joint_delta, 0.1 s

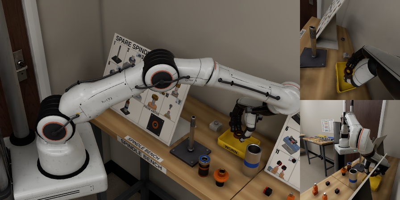R joints 15 56 55 3 106 -140, 697 -32 73, -15 5 -99, 5 100 4, 31, tips 22 38 177, 34 90 178, 8 90 178, -15 61 80, -31 59 72. Torso joints 579. Base. Camera 23 -1036 1078, 25 76 -60, 95 -31 1

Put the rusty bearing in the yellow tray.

R498505498498498490486t501518495i499492498m500490496r500500500l501500500 B500500500
